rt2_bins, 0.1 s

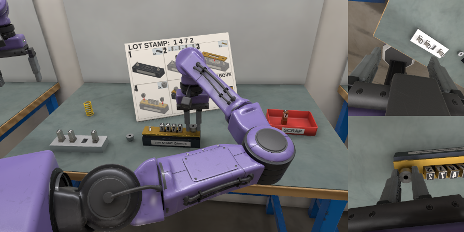R 408 -496 67, -1 -1 -100, 29 96 -1, 24. L 557 -6 249, 0 0 -100, 0 -100 0, 94. Camera -242 -290 519, 84 -19 -52, -25 -97 -5

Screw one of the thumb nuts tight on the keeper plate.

0 128 128 128 128 128 98 199 128 128 128 128 128 128 0
